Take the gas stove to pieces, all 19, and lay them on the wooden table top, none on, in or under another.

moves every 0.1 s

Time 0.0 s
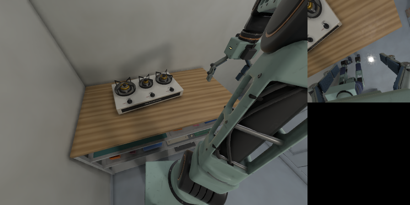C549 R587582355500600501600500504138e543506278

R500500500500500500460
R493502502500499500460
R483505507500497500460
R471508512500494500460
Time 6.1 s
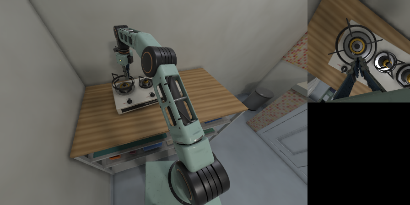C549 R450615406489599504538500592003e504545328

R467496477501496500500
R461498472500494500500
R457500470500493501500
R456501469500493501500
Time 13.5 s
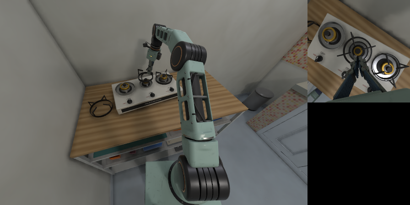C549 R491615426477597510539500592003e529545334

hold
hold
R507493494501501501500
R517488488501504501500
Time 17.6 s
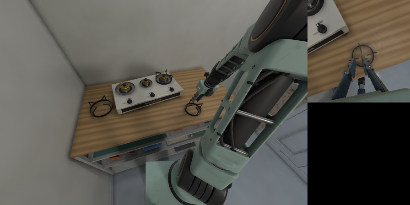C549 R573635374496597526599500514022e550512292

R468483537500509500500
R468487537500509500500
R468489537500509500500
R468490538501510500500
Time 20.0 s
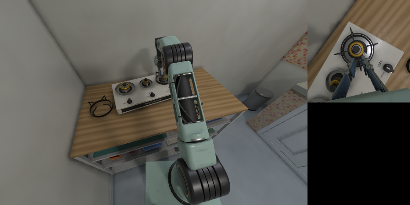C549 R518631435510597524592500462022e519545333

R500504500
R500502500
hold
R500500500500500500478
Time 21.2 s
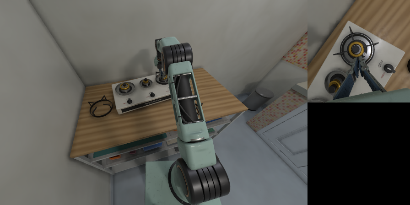C549 R518631435510597524592500462003e519545333

R500473500
R500466500
R500467500
R500474500
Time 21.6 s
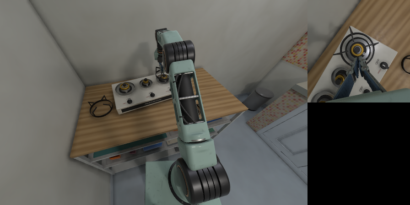C549 R518618435509597524592500462003e520543331

R500486500
hold
hold
R511497499
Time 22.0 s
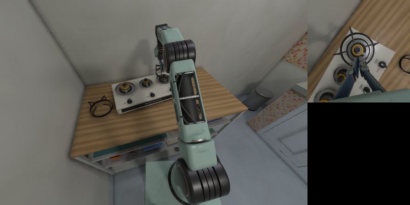C549 R518615435510597524592500462003e520543331

R524494496
R537493494500499500500
R544496493500498500500
R548500493
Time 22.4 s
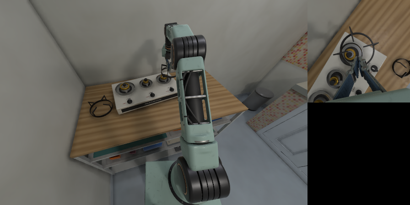C549 R532613433509597524593500464003e527538329

R551504492500499499500
R551507493500498499500
R550510493
R550513492500499500500
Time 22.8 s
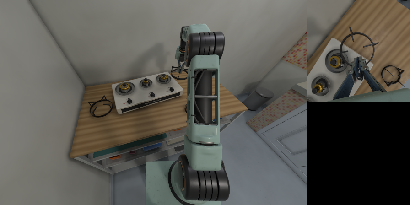C549 R555617430509597524594500466003e538536327

R548516492501498500500
R547519493501498499500
R546519493500498499500
R546520493
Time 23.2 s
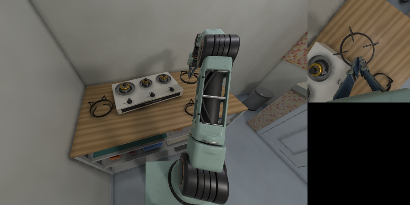C549 R576625427508597524595500469003e548538327

R547522493500499500500
R546523493501498500500
R544524494501498499500
R545524493500499499500
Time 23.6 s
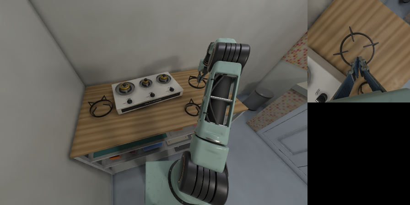C549 R597636424507597524596500471003e560544329

R544525494500499500500
R540526494501499500500
R533525495501499499500
R520522497
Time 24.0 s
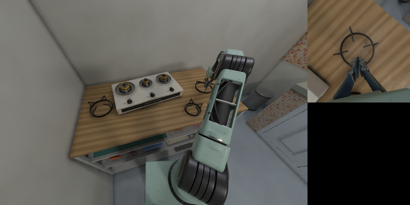C549 R614647422507597524596500473003e570554330

R509519499
R502513500
R500509500501500500516
R499504499
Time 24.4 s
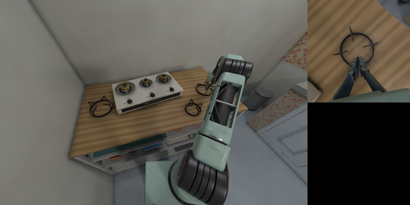C549 R617653422507596526596500473005e572557331

R500501499
hold
hold
hold
hold
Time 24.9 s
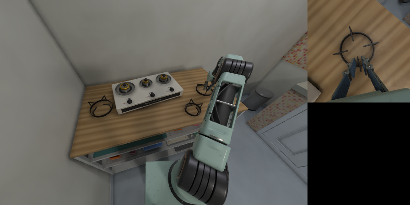C549 R617654422507597525596500473022e572557331

hold
R500488500
R498476501500499500522
R492469502
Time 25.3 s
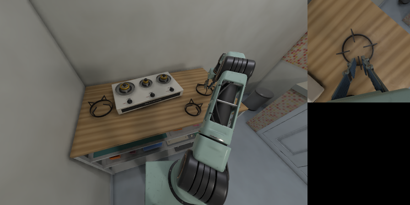C549 R616647422507596525597500474025e572555330

R483469504500499500500
R471471507500498500500
R460474510500497500500
R454480512500496500500
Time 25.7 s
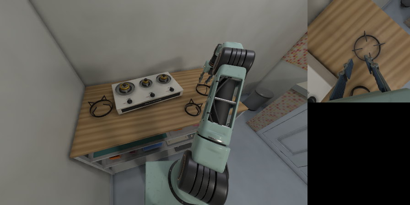C549 R602634425506596526597500477044e565547329

R453484512500495500500
R453486513501495500500
R451488513501495500500
R450490513501494500500
